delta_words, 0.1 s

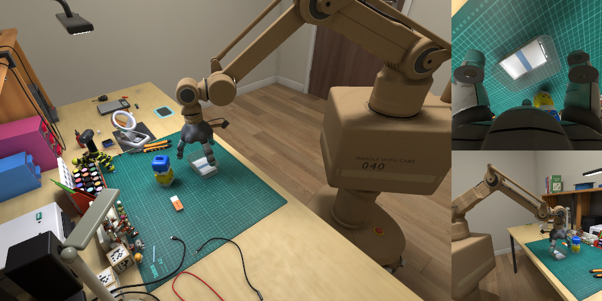R -124 506 672, 5 100 -8, -45 -5 -89, 130, tips 0 -76 121, 65 37 122, -65 38 121. Camera 1327, -4 60 80, 100 7 0

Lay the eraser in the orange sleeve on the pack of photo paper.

R open 3t500496498i505503498m496502498
